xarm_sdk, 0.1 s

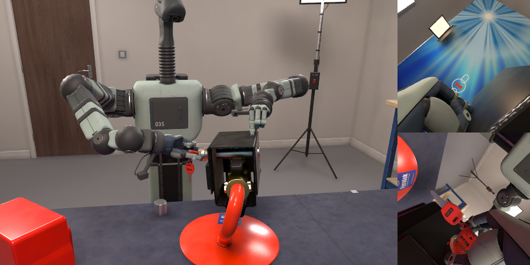R 496 75 237, 31 93 -22, -95 27 -18, 29, tips 13 17 104, 21 56 105, 5 60 105, -9 36 47. L 523 215 303, 67 -25 -70, -66 23 -72, 0, tips 17 -37 68, 14 -43 105, 5 -37 62, -9 -34 56. Camera 1323 -25 565, -95 11 -30, 12 99 0
right.set_servo_cartesian([496.4, 75.3, 237.2, -141.4, 73.7, -68.6])
right.set_gripper_position(304)
right.move_thumb(13.0, 16.8, 104.5)
right.move_index(20.5, 55.9, 105.4)
right.move_middle(5.5, 60.4, 105.3)
right.move_ring(-8.6, 35.9, 47.4)
left.set_servo_cartesian([522.7, 214.6, 302.6, -134.2, -0.2, -109.9])
left.set_gripper_position(0)
left.move_thumb(17.3, -37.4, 67.5)
left.move_index(13.9, -42.6, 105.2)
left.move_middle(5.2, -37.0, 62.2)
left.move_ring(-8.6, -33.9, 55.8)

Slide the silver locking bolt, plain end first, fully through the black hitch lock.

right.set_servo_cartesian([498.2, 80.4, 236.6, -141.8, 73.7, -69.0])
right.set_gripper_position(151)
right.move_thumb(15.0, 41.6, 97.4)
right.move_index(18.5, 44.6, 102.2)
right.move_middle(4.9, 47.5, 101.0)
right.move_ring(-8.6, 35.9, 47.3)
left.set_servo_cartesian([524.9, 216.2, 294.7, -135.0, -0.2, -109.8])
left.move_thumb(18.1, -37.4, 68.2)
left.move_index(11.0, -42.1, 104.1)
left.move_ring(-8.6, -33.9, 55.7)
